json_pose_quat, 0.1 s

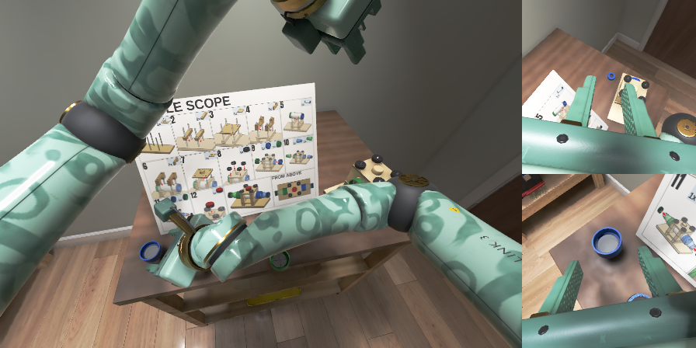R 360 209 818, 17 75 -64, 97 -23 0, 65. L 557 -105 1129, 52 -61 -60, -79 -60 -8, 31. Base. Head 3 48. Camera 214 4 1222, 67 3 -74, 5 -100 0
{"right": {"position": [0.360, 0.209, 0.818], "rotation": [0.263, -0.710, -0.563, -0.331], "gripper": 0.065}, "left": {"position": [0.557, -0.105, 1.129], "rotation": [0.167, 0.793, -0.413, 0.415], "gripper": 0.031}, "base": [0.000, 0.000, 0.000], "head": [0.052, 0.833]}

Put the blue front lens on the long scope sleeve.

{"right": {"position": [0.362, 0.222, 0.810]}}
